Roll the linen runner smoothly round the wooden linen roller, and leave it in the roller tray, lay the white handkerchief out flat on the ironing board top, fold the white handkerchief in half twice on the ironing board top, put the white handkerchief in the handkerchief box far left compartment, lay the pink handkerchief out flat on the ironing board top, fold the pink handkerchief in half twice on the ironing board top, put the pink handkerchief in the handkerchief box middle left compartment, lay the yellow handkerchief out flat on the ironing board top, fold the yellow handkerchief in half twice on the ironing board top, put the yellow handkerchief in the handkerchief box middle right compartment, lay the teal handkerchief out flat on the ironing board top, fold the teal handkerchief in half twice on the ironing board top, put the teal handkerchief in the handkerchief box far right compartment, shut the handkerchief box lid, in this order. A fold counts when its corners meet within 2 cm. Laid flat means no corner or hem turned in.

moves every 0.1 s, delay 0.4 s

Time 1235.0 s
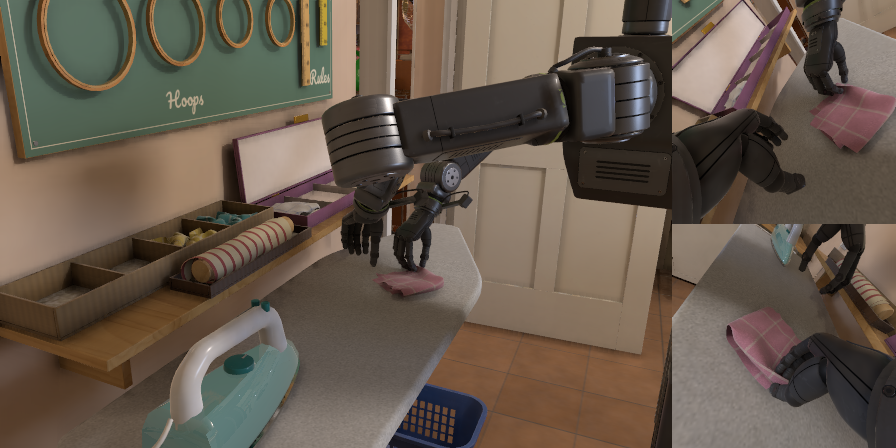C517 R541614543510599494418505443014t513527604i518553605m503554605r489551602l477552592e610533596 L513595510500600500527500404050t512492604i518430605m503430605r489429602l477427592e508526417

Rt500500501i500499500m500498500r500501500l500501500
Rt500502500i500499500m500499500r500498500l500498500
Rt500507497i500496499m500497499r500497500l500497500
Rt502517493i499491497m500495498l500496500
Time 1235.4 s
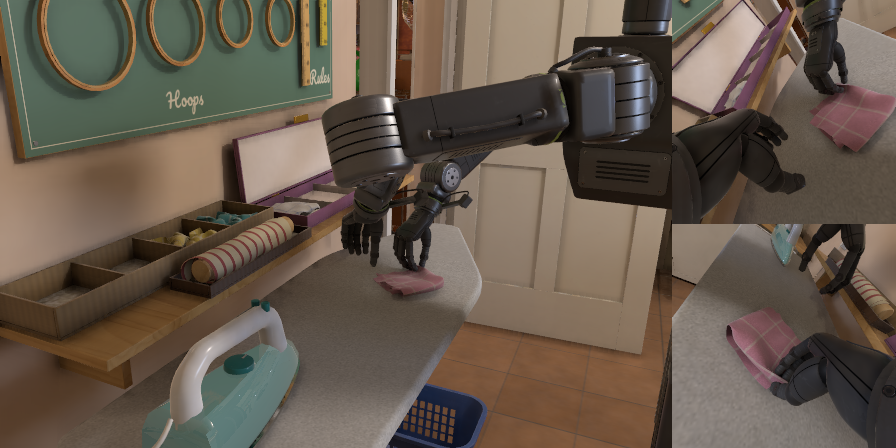C517 R541614543510599494418505443010t513529604i518551605m503551605r490549602l477550592e610533596 L513595510500600500527500404050t512492604i518430605m503430605r489429602l477427592e508526417

hold
Rr500499500
Ri500492497r500499500l500499500
Ri500491497m501497499
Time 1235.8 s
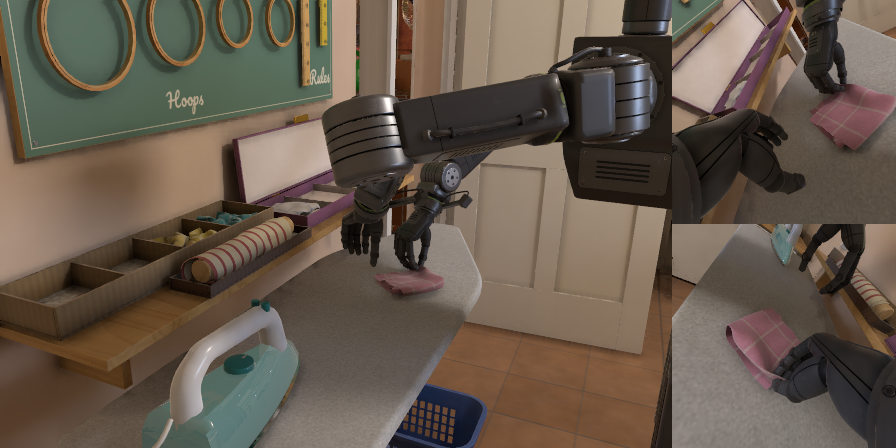C517 R541614543510599494418505443000t513535602i518547604m503548604r489546602l477548592e610533596 L513595510500600500527500404050t512492604i518430605m503430605r489429602l477427592e508526417

Rt502512495r500499500l500499500
Rl500499500
Rm500497499r500499500
Ri500490497l500499500
Rr500499500
Rt502513495l500499500
Rm500496499r500499500
Rl500499500
Rt502513494i498490496r500499500
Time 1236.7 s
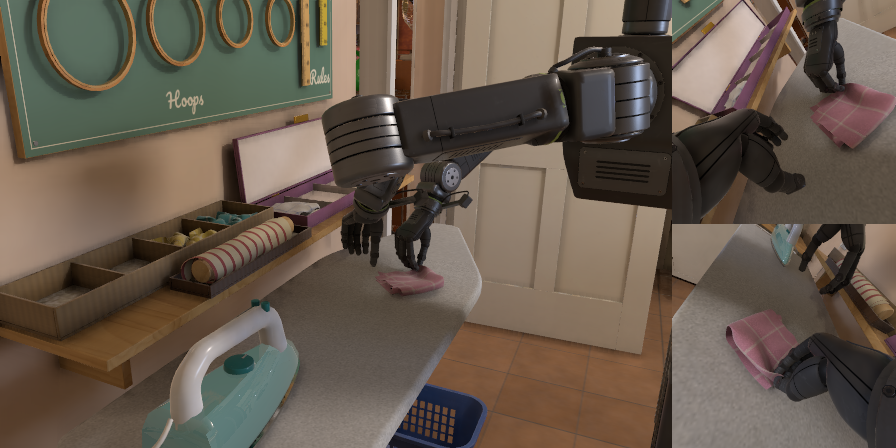C517 R541614543510599494418505443000t513537602i518547605m504546604r489543602l477545592e610533596 L513595510500600500527500404050t512492604i518430605m503430605r489429602l477427592e508526417

Ri498489496m500495498r500499500l500499500
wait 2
R501495498501499502500t502514494r500499500l500499500
R500489497502498504500
R500484496503497506500e504491503
R501481495503496507500
R501481494503496507500
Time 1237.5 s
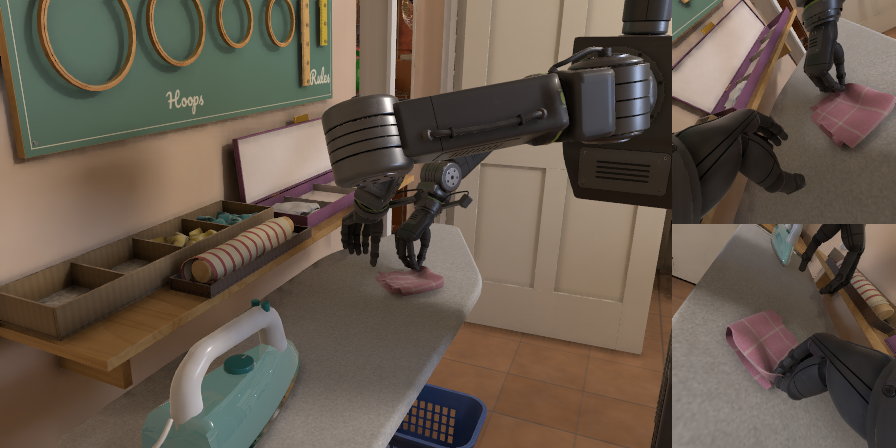C517 R541614543510599494418505443000t512537603i518547606m503545605r489542602l477543592e610533596 L513595510500600500527500404050t512492604i518430605m503429605r489429602l477427592e508526417

R501481495503496507500i499488495
R501487496
R501492498
hold
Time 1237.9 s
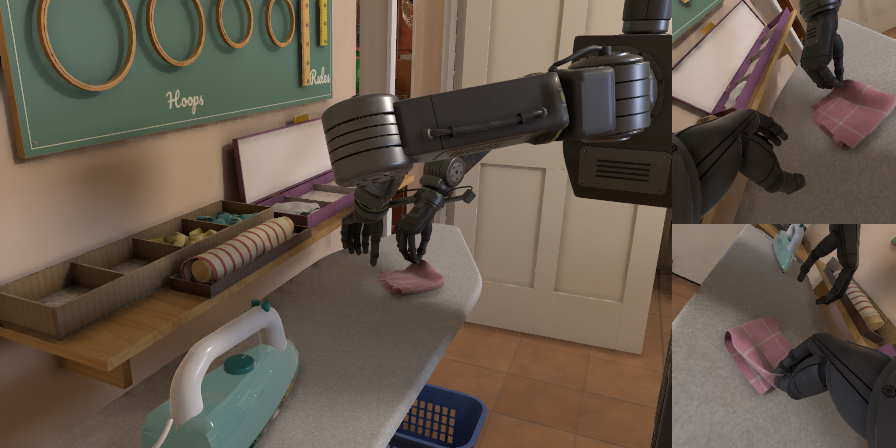C517 R541609542505600497420502440000t512537603i518547606m503545605r489541602l477542592e611531596 L513595510500600500527500404050t512492604i518430605m503429605r489429602l477427592e508526417

hold
hold
hold
R501495494501498502500 L496499499501502496500t500499500i500501500m500501500r500501500l500502500
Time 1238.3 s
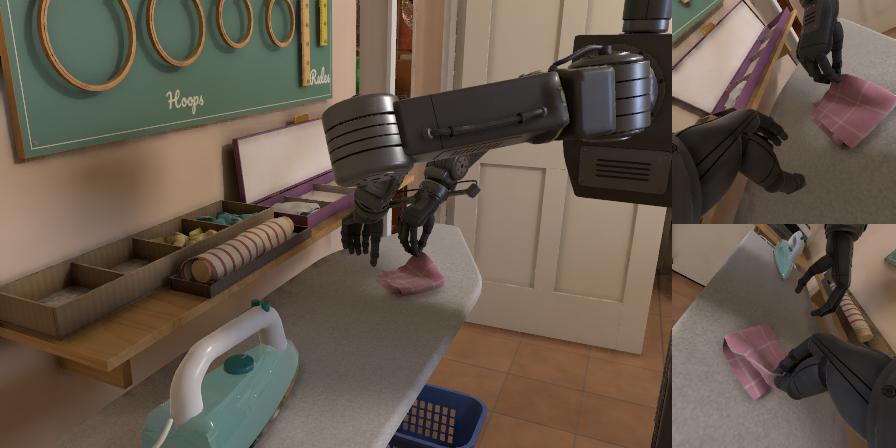C517 R541605541500600500421500438000t512537603i517547606m503545605r489541602l477542592e612530597 L513595510500600500527500404050t512492604i518430605m503429605r489429602l477427592e508526417

R501490489503496505500 L492496498502503491500t500498500i500502500m500502500r500502500l500503500
R500484485505494507500 L487494498502505488500t500494500i500503500m500501500
R499482483506493508500 L485492499503505486500t500497500m500502500r500502500
R499480483506493509500 L485492499503505486500t500496500i500502500r500502500l500501500
R500479484505493509500 L485492499504505486500t501492499i500505500m500503500r500503500l500502500
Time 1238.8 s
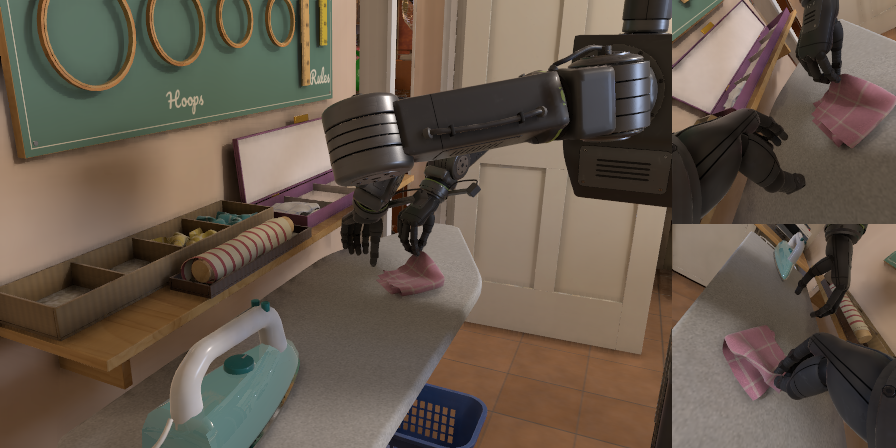C517 R541604541499600500422499438000t512537603i517547606m503545605r489541602l477542592e613530597 L513595510502600500526499403049t512491604i518430605m503430605r489430602l477428592e508526417

R501478484505493509500 L486493500504505486500t500499500i500501500m500501500l500502500
R501477485505493508500 L487494502504505486500t500494500i500504500m500503500
R501476485505492509500 L488494503503505486500t500504500i500499500m500501500
R501475486504491510500 L490494504503505486500t500503500m500501500
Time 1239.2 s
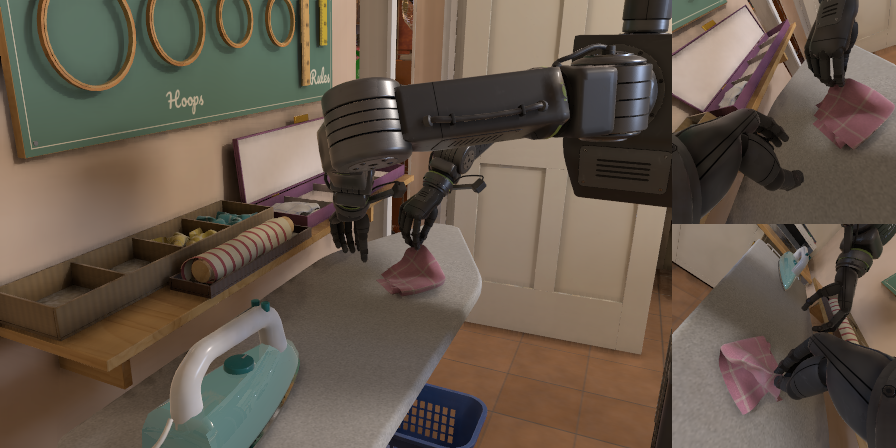C517 R540598536490599506427497432000t512537603i517547606m503545605r489541602l477542592e612529597 L509592509516599502520498402042t513487604i517433605m503432605r489432602l477430592e508521417

R501473486503491511500 L492494504502505486500
R501471487502490512500e502488502 L493495505502505487500
R501469487502490512500 L492495506502505487500
R500467487502490512500 L491495507502505487500
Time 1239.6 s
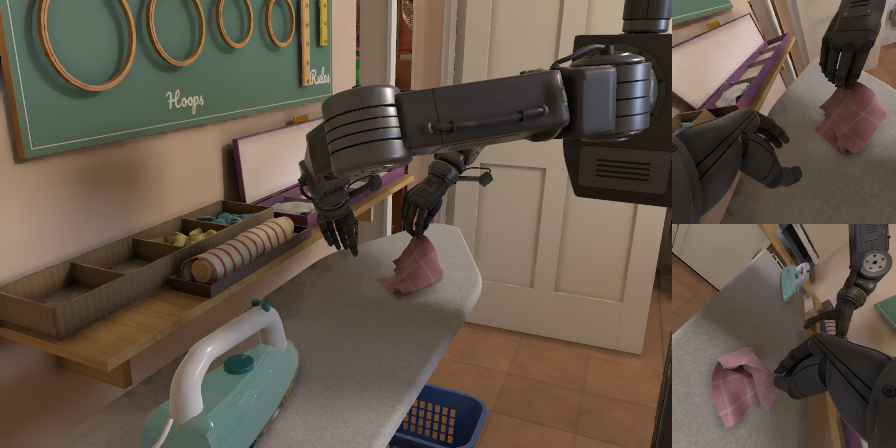C517 R540591532481598510433494426000t512537603i517547606m503545605r489541602l477542592e612528597 L505590510531595503515499401037t513484604i517436605m503434605r489434602l477432592e508523417

R500466487502490512500 L492495508502505487500
R501467488502490511500 L493495508502505487500
R501476491502493508500
R501486494501496505500
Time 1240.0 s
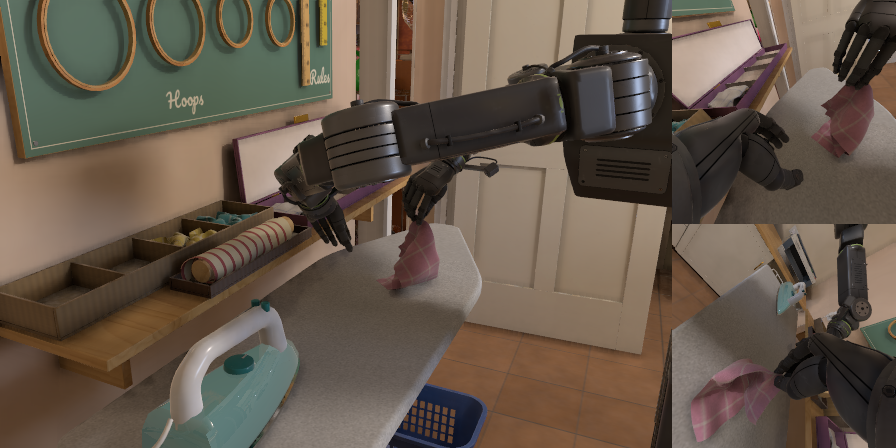C517 R540582528468594510442488420000t512537603i517547606m503545605r489541602l477542592e613525598 L503588511544590503509499400040t513487604i517434605m503434605r489434602l477432592e508528420

L500500501
hold
hold
L501500500
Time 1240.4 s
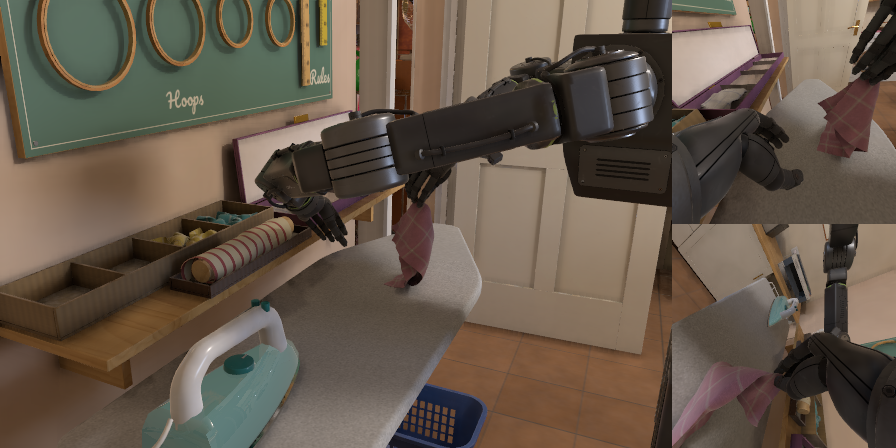C517 R539572524457590509451485414000t512537603i517547606m503545605r489541602l477542592e613521599 L501587514555583502504500400040t513487604i517434605m503434605r489434602l477432592e508532425

hold
hold
hold
hold
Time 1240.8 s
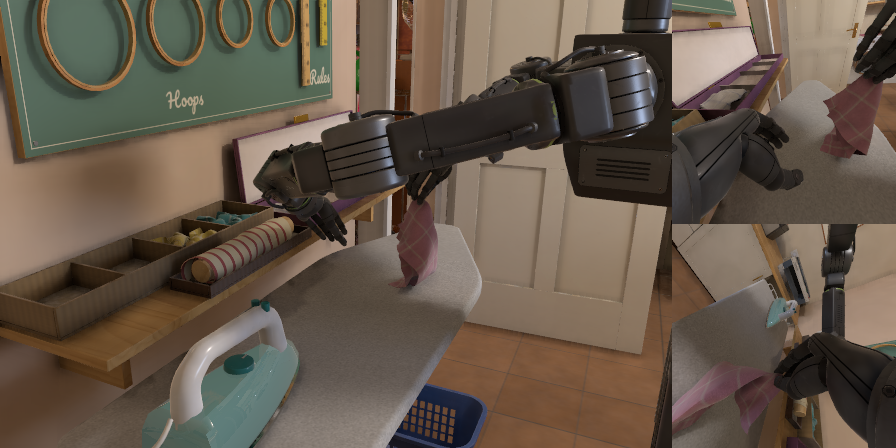C517 R539571524456589508452484414000t512537603i517547606m503545605r489541602l477542592e613521599 L500587514556583502504500400040t513487604i517434605m503434605r489434602l477432592e508532426

hold
hold
hold
hold
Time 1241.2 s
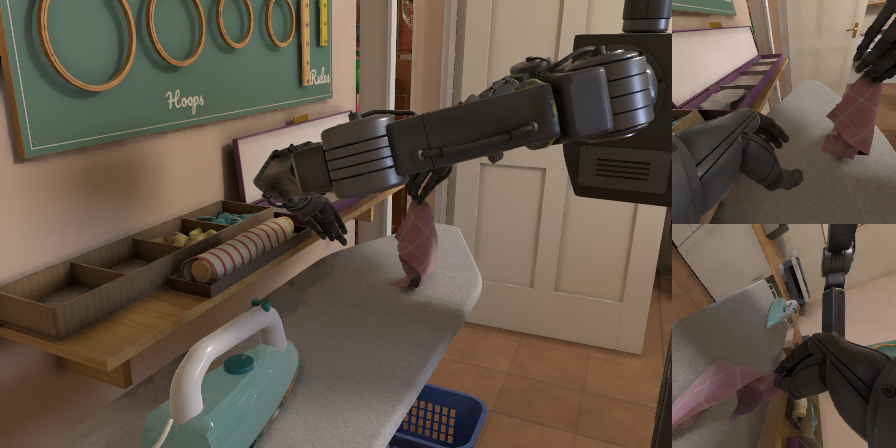C517 R539571524456589508452484414000t512537603i517547606m503545605r489541602l477542592e613521599 L500587514556583502504500400040t513487604i517434605m503434605r489434602l477432592e508532426

hold
hold
hold
hold
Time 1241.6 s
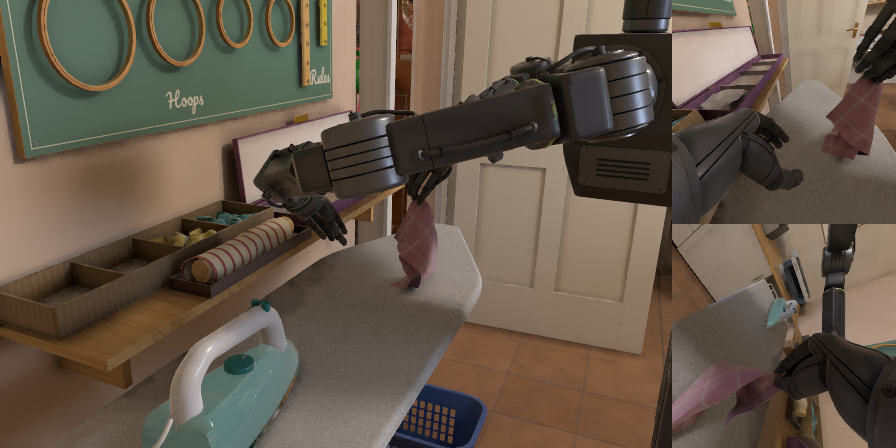C517 R539571524456589508452484414000t512537603i517547606m503545605r489541602l477542592e613521599 L500587514556583502504500400040t513487604i517434605m503434605r489434602l477432592e508532426

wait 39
R500492497 L499493499500500499500
R498483495500501500500 L497485498
R495476492 L495479497500500498500
R493473490500502500500 L494476496e497487498
R493471488 L494475496500500498500
R493471488500502500500e484479494 L494474496
R493470488e486478494 L495474496500500498500
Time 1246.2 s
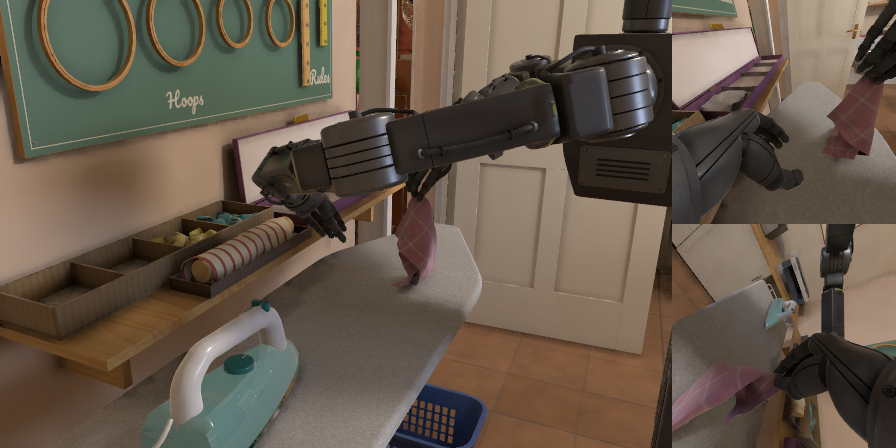C517 R539569523456589508451484414000t512537603i517547606m503545605r489541602l477542592e613520599 L500584514556583502504500400040t513487604i517434605m503434605r489434602l477432592e508531426

R494472489 L497476496
R496480492500501500500 L498483497
hold
hold
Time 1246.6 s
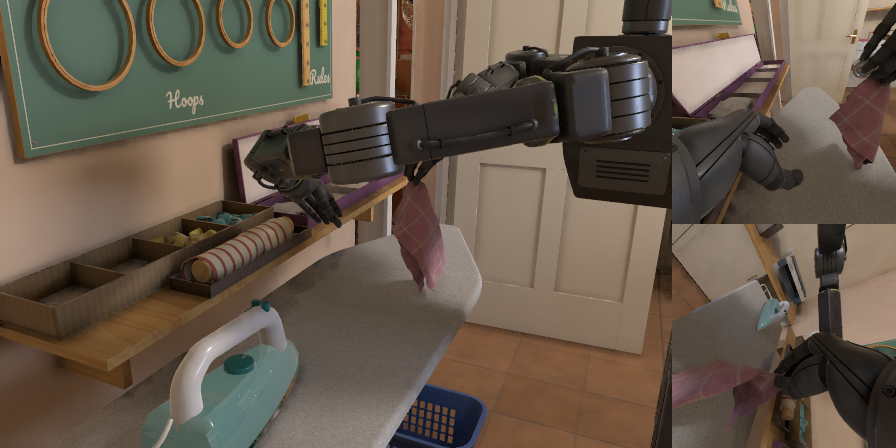C517 R536560520456589509450484415000t512537603i517547606m503545605r489541602l477542592e609515597 L498576513558582502504500400040t513487604i517434605m503434605r489434602l477432592e507528425

hold
hold
hold
hold
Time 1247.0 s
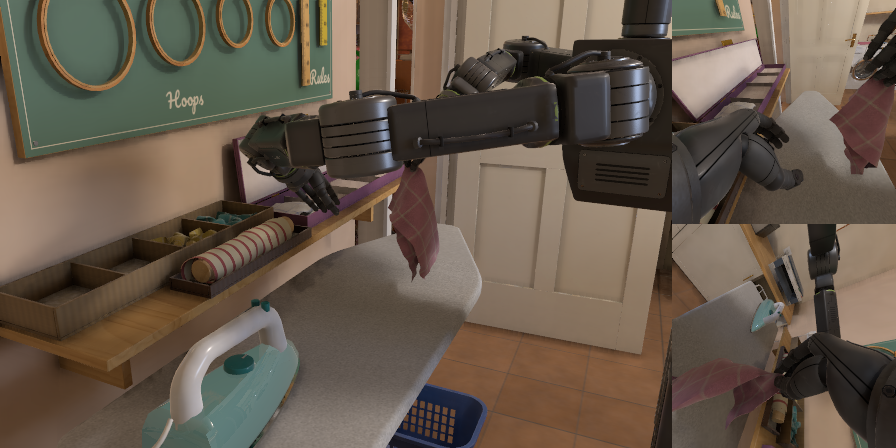C517 R534553518456589510449484416000t512537603i517547606m503545605r489541602l477542592e605510596 L497571512558581502504500400040t513487604i517434605m503434605r489434602l477432592e507525424

hold
hold
hold
hold
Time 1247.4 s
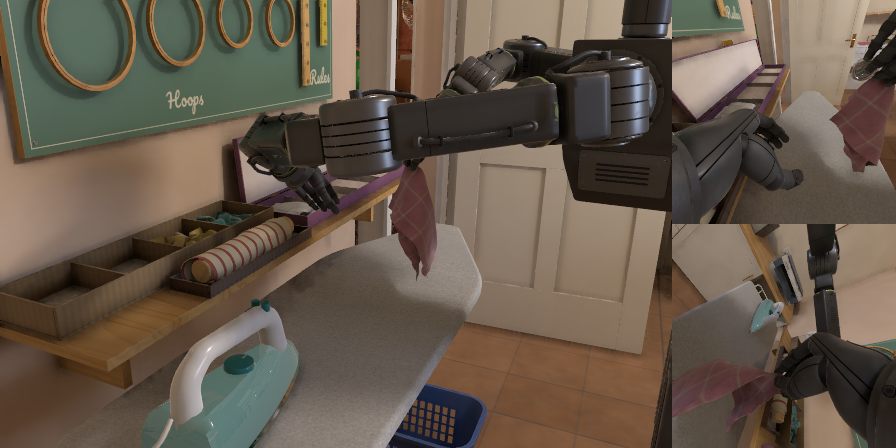C517 R534553518456589510449484416000t512537603i517547606m503545605r489541602l477542592e605510596 L497571512559581502504500400040t513487604i517434605m503434605r489434602l477432592e507525424

hold
hold
hold
hold
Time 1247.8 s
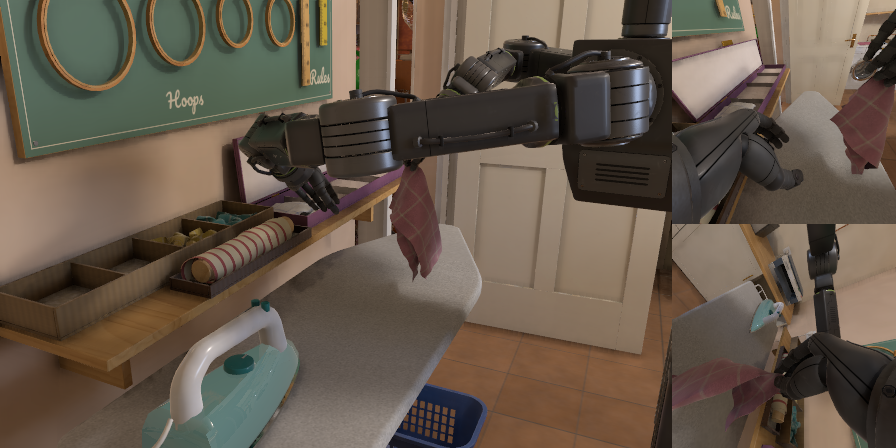C517 R534553518456589510449484416000t512537603i517547606m503545605r489541602l477542592e605510596 L497571512559581502504500400040t513487604i517434605m503434605r489434602l477432592e507525424

hold
hold
hold
hold
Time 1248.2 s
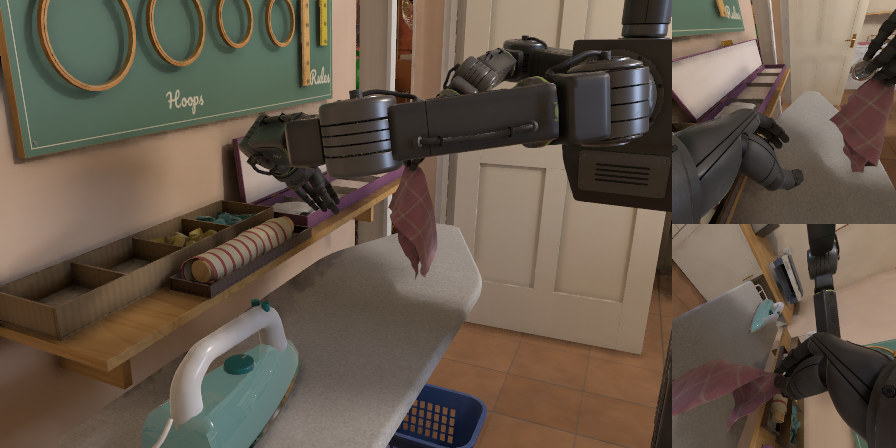C517 R534553518456589510449484416000t512537603i517547606m503545605r489541602l477542592e605510596 L497571512559581502504500400040t513487604i517434605m503434605r489434602l477432592e507525424

hold
hold
hold
hold
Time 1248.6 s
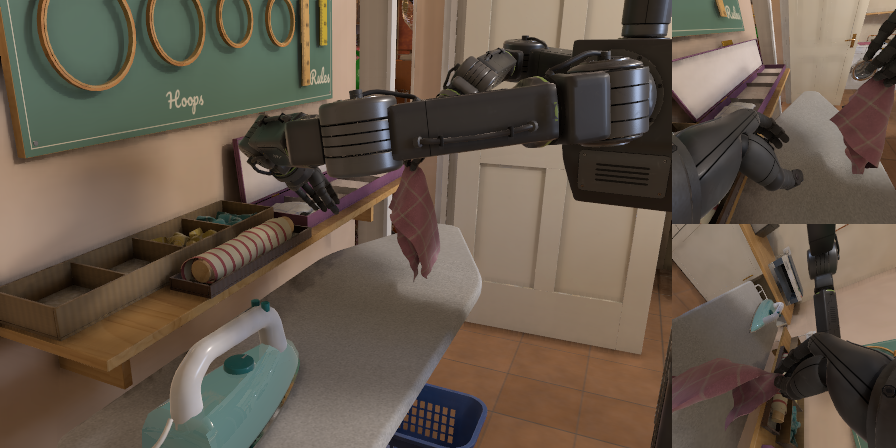C517 R534553518456589510449484416000t512537603i517547606m503545605r489541602l477542592e605510596 L497571512559581502504500400040t513487604i517434605m503434605r489434602l477432592e507525424

hold
hold
hold
hold
hold
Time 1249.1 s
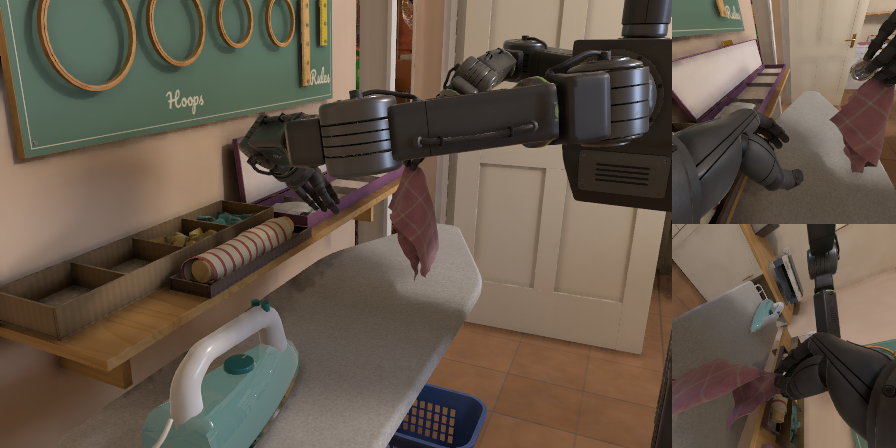C517 R534553518456589510449484416000t512537603i517547606m503545605r489541602l477542592e605510596 L497571512559581502504500400040t513487604i517434605m503434605r489434602l477432592e507525424

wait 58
L508498509501506500500t500505500i500495500m500495500r500495500l500496500e499498513
L514496519502511500500t500503500i500497500m500497500r500497500l500497500e498499526
L519495527503517500500t500508500i500492500m500492500r500492500l500495500e498500537
L520497530503519500500t500502500i500498500m500498500r500498500l500499500
R501500500 L521498529503520500500t500507500i500494500m500494500r501494500l500495499
L521498528504520500500t500502500i500499500m500499500r501499500l500498500
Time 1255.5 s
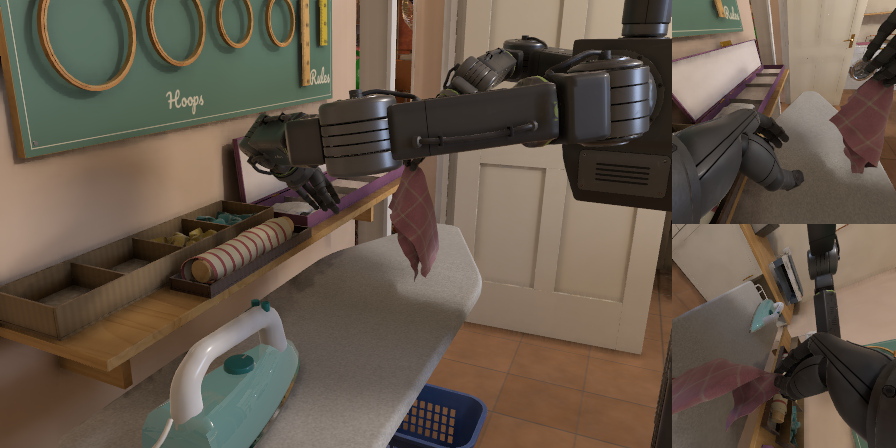C517 R534553518456589510449484416000t512537603i517547606m503545605r489541602l477542592e605510596 L497570513559581501502500400044t513489604i518432605m503432605r489432603l477430592e506525425

L520499525504519500500t500507500i500494500m500494500r500493500l500496499
L520499522504519500500t500511500i500490500m500490500r500489500l500492497
L521501519504518500500t500514499i500487500m500486500r500487500l500492496
L523502516504517501500r500491499
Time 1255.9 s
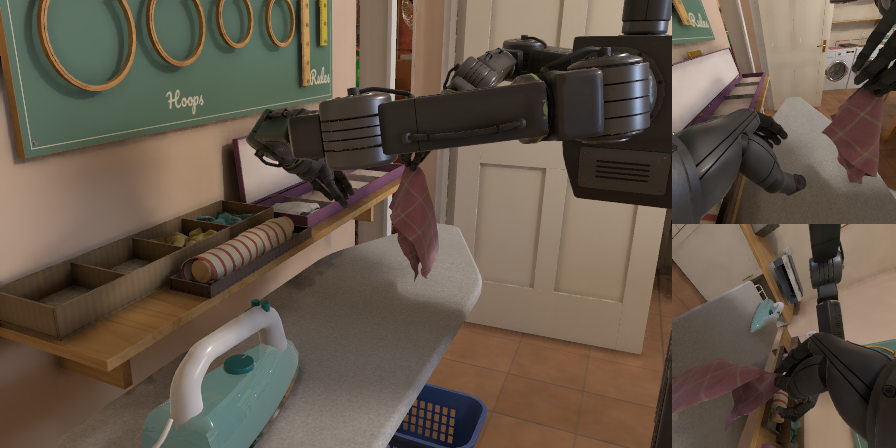C517 R534553518456589510449484416000t512537603i517547606m503545605r489541602l477542592e605509596 L503569521558581492482503402055t513494604i518426605m503427605r489426603l477425591e506526436

L526504512504515501500i500495499r500495499l499494497
L529505508503515501500i500499500e505502516
L530506503503514500500e503502510
L529506498503514500500l500498499
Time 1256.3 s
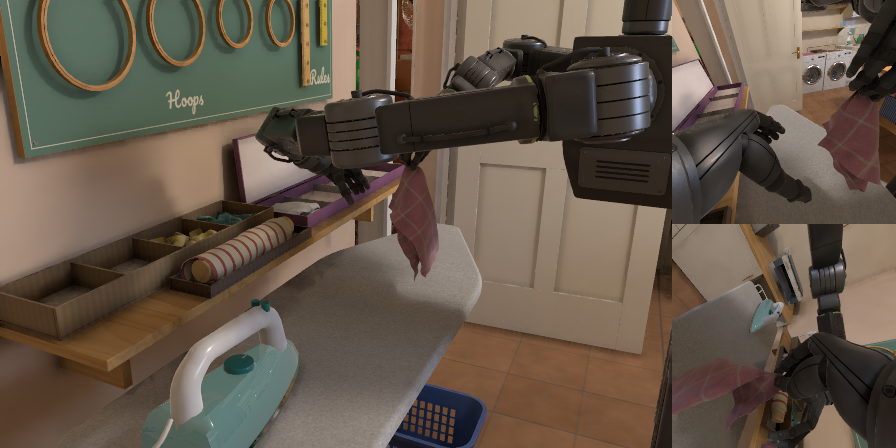C517 R534553518456589510449484416000t512537603i517547606m503545605r489541602l477542592e605509596 L509569528556581484463507407080t513507604i518414605m503415606r490414603l477418589e508527448

L526506495503510500500
L523505492
L520504491
L519503490500501500500
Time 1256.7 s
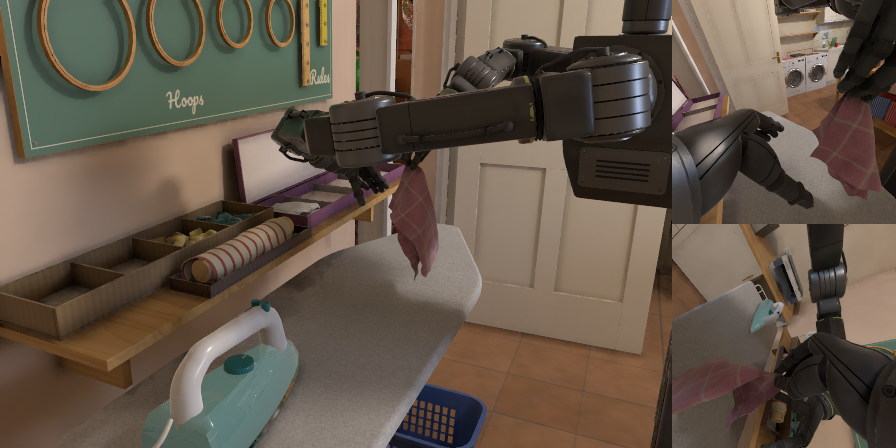C517 R534553518456589510449484416000t512537603i517547606m503545605r489541602l477542592e605509596 L517570531552582478449510415081t513510603i518412605m503412605r490411602l476413586e509528454

L518503490
L518503491
L517503491
L517503490
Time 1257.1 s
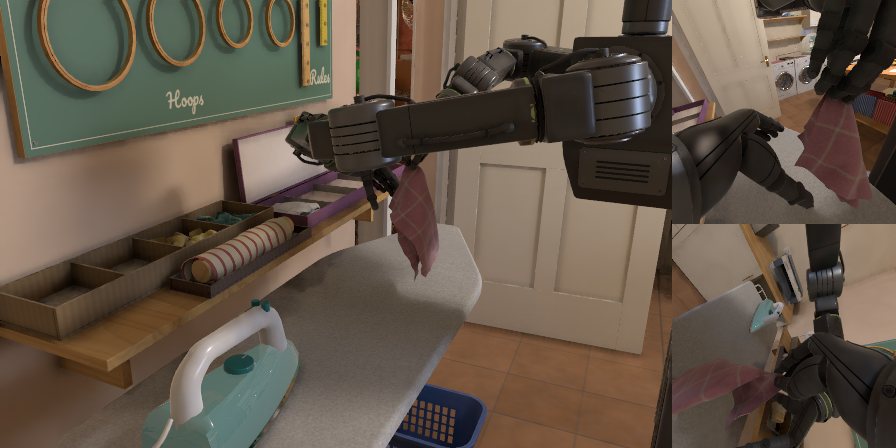C517 R534553518456589510449484416000t512537603i517547606m503545605r489541602l477542592e605509596 L524572529550583477443512419081t513510603i518412605m503412605r490411602l476413586e509530452

L516503490
L514503491e499499490
L511502494
hold
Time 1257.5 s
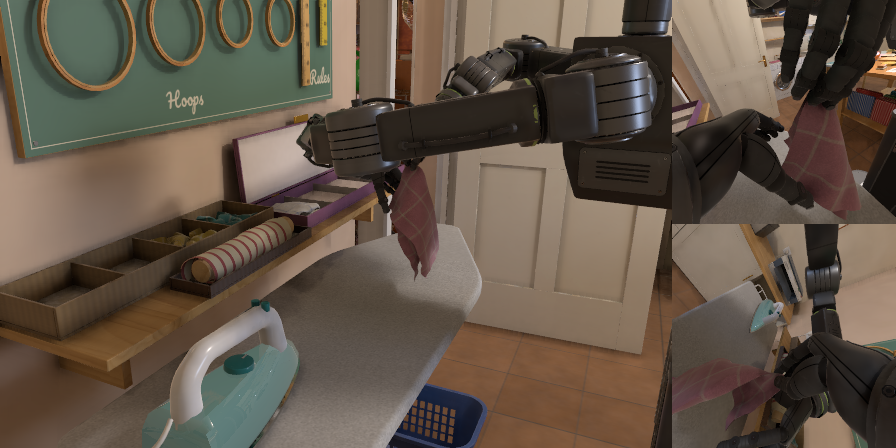C517 R534553518456589510449484416000t512537603i517547606m503545605r489541602l477542592e605509596 L529573526550583476443511419081t513510603i518412605m503412605r490411602l476413586e508530448

hold
hold
hold
hold
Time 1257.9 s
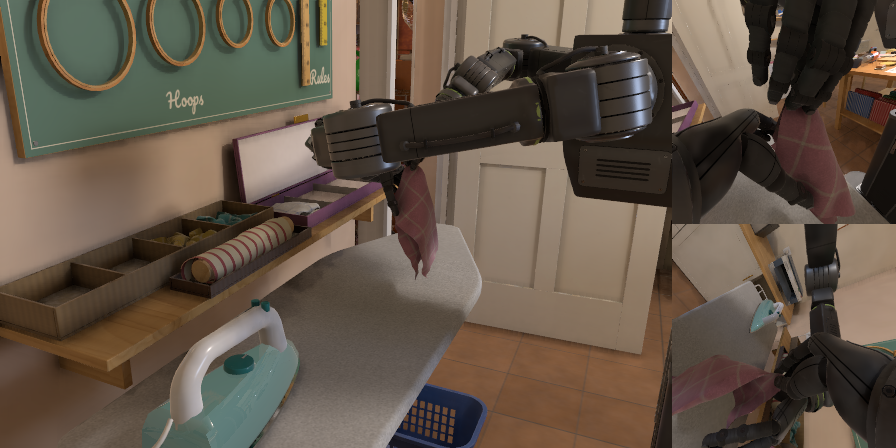C517 R534553518456589510449484416000t512537603i517547606m503545605r489541602l477542592e605509596 L533573524550583476443512419081t513510603i518412605m503412605r490411602l476413586e508530445

hold
hold
hold
hold
hold
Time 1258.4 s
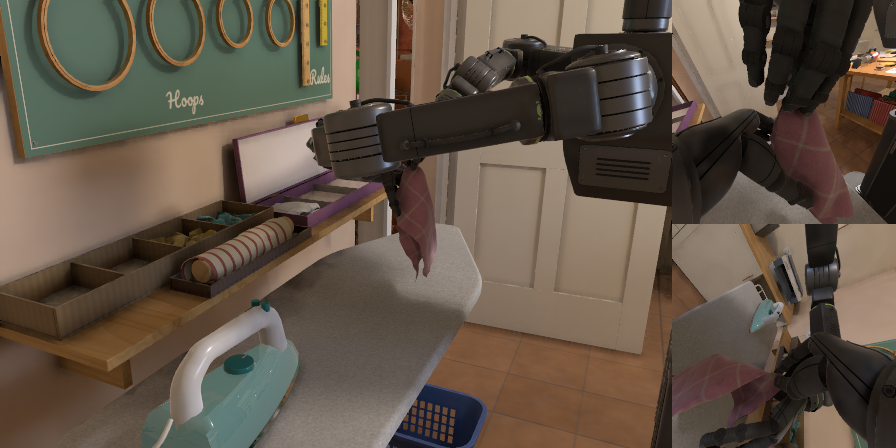C517 R534553518456589510449484416000t512537603i517547606m503545605r489541602l477542592e605509596 L534573523551583476443512419081t513510603i518412605m503412605r490411602l476413586e508530444

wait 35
L499501499t500495501i500504501m500504500r500505500l500503502
L498502500t500492502i500502501m500501500r500506500l500504502
L496502500t500487502i500504501m500502500r500506500l500504502
L496502500t500494500i500504500m500504500
L495501500i500509500m500510500r500506500l500505502
L495501500t500497499i500510499m500512500r500508500l500506503
L495501501t500496500i500510500m500512500r500512500l500507503
L495502501t500492500i500510500m500512500r500507500l500510502
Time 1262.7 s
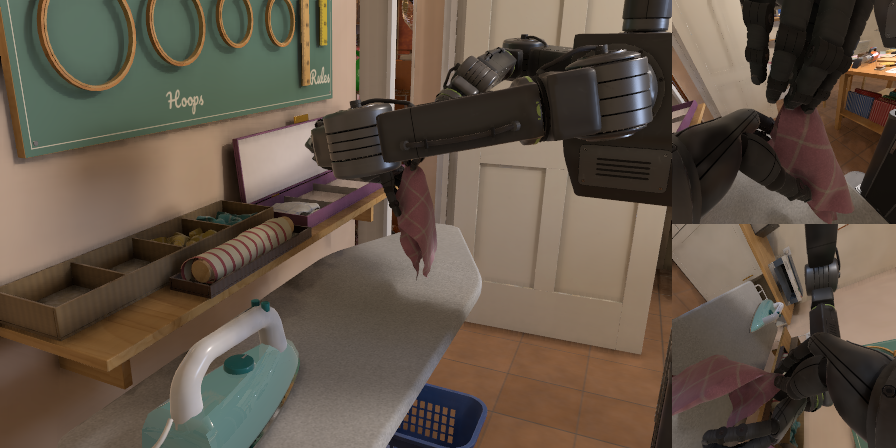C517 R534553518456589510449484416000t512537603i517547606m503545605r489541602l477542592e605509596 L533573524551583476443512419076t513502605i518415605m503414605r490417602l477417588e508530445

L495502502t500488500i500505500m500510500r500509500l500507501
L495501501t500488500i500506500m500506500r500507500l500507500
L496501502t500489500i500505500m500505500r500511500l500508500
L497501502t500490500i500507500m500508500r500506500l500511500
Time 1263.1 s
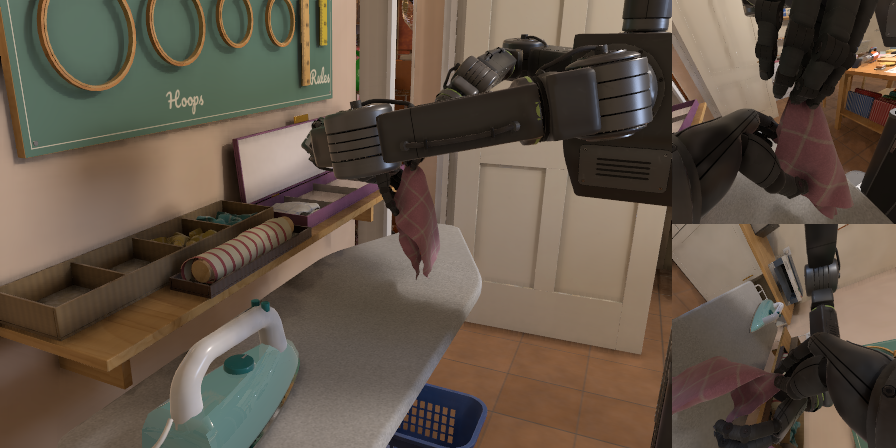C517 R534553518456589510449484416000t512537603i517547606m503545605r489541602l477542592e605509596 L531574524551583476443512419058t513497604i518427605m503426605r490425602l477422591e508530445

L497501501t500491500i500511500m500511500r500509500l500511500
L497501501t500497500i500506500m500506500r500505500l500504500
L498501500t500496500i500506500m500504500r500505500l500504500
Lt500495499i500503499m500502499r500507500l500506500
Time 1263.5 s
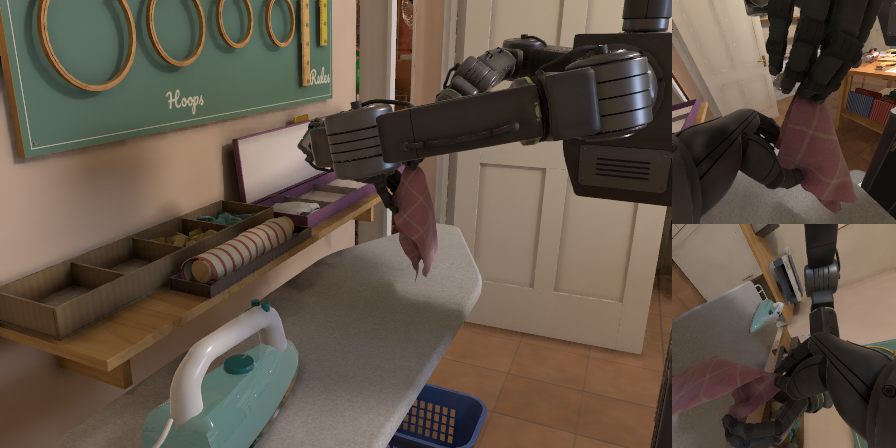C517 R534553518456589510449484416000t512537603i517547606m503545605r489541602l477542592e605509596 L529574524551583476443512419036t513484605i517435606m503436605r490436602l477433592e508531446

Lt501488497i500506498m500504499
Lt502482494i500509497m500506498r500506500l500505500
Lt501487495
Lt500494498i500504499l500502500
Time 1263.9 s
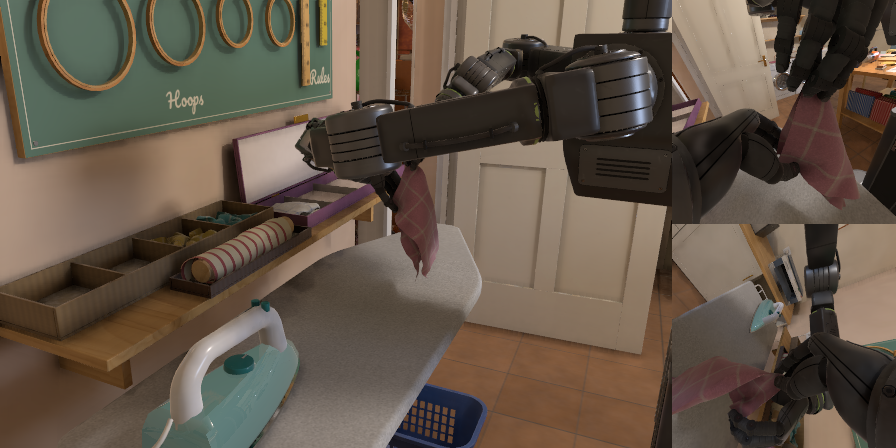C517 R534553518456589510449484416000t512537603i517547606m503545605r489541602l477542592e605509596 L528574525551583476443512419021t513477605i517444606m503445606r490444602l477442592e508531447

Lt500501500i500501500m500501500r500502500l500502500
Lt499503502i500500501m500500501
Lt499504502l500502500
Lt499504502r500501500
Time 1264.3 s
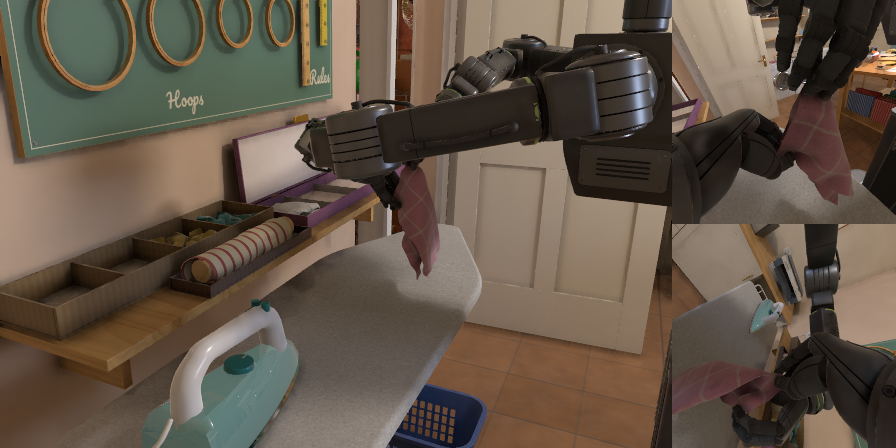C517 R534553518456589510449484416000t512537603i517547606m503545605r489541602l477542592e605509596 L528574525551583476443512419000t514463601i518451603m503450604r490451602l477449592e508531447

Lm500501500r500502500l500502500
Lt500502501
hold
Lt500502500r500501500l500501500
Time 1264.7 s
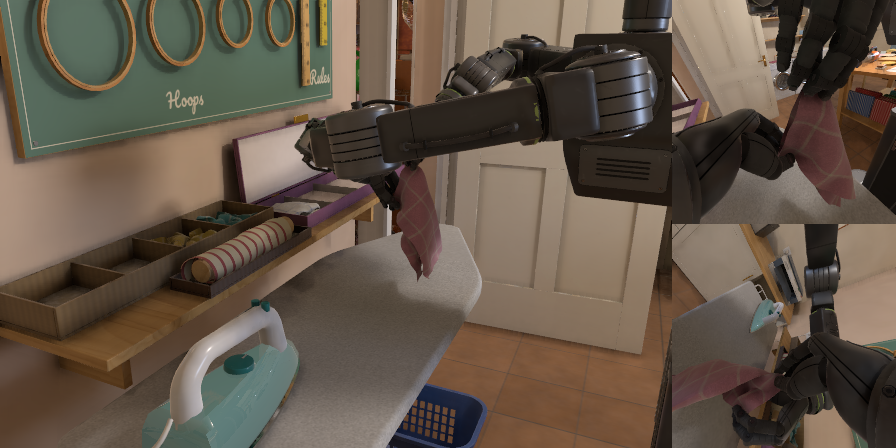C517 R534553518456589510449484416000t512537603i517547606m503545605r489541602l477542592e605509596 L528574525551583476443512419003t513466602i518451604m503450605r490453602l477451592e508531447

Lt500501500
hold
Li500499501
Lt500501501
